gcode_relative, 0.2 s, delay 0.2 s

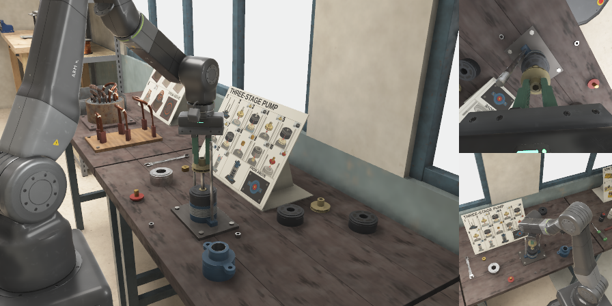R 494 155 180, 0 0 -100, -84 54 0, 19. Base. Camera 32 -768 606, 47 80 -37, 86 -51 0

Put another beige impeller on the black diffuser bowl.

G91 G1 X0.1 Y0.1 Z-7.9 A0.0 B0.0 C0.0 S0.4
